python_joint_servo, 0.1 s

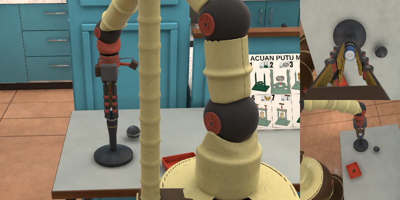R joints -36 11 33 93 0 44 -54, 473 320 183, 0 0 -100, 100 0 0, 23. Torso joints 247. Camera -925 199 855, 91 -1 -41, -1 -100 0
arm.servo_j([-0.627, 0.184, 0.572, 1.619, -0.008, 0.761, -0.937])
arm.gripper.move(0.023)
torso.move(0.247)

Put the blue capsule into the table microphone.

arm.servo_j([-0.627, 0.187, 0.575, 1.619, -0.008, 0.753, -0.937])
arm.gripper.move(0.013)
